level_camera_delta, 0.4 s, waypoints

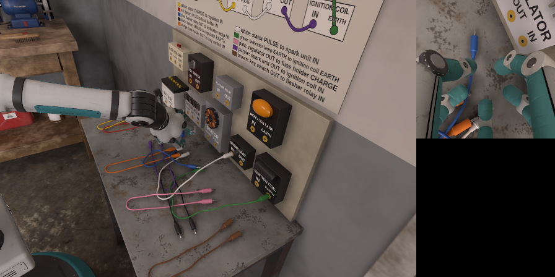R -67 493 695, 30 71 64, 76 22 -61, 43, tips 0 -30 146, 28 -10 146, 17 24 146, -18 24 146, -28 -9 146. Base. Camera 553, 3 59 80, 100 -5 0

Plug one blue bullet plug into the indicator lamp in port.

R502509542500455500501t500501500i499500500m499499500r501500500l501500500 B500500500
